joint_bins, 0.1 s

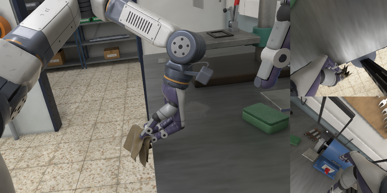R joints 118 16 -79 92 -99 99 -105, 520 16 274, 0 0 -100, 100 0 0, 96, tips 15 -12 123, 21 106 124, 4 106 125, -13 107 122, -28 104 102. L joints -39 126 28 114 128 -79 48, 343 280 42, -84 -21 -51, -49 -13 86, 0, tips 15 -38 125, 22 -50 126, 4 -50 126, -13 -47 122, -28 -48 109. Torso joints 592. Camera 356 -173 355, -1 91 -42, 99 -4 -11

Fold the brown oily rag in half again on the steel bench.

128 128 128 128 128 128 128 255 128 128 128 128 128 128 128 128 128 128 128 128 128 128 128 124 131 130 121 129 128 124 0 128 128 128 128 128 128 128 128 128 128 128 128 128 128 128 128
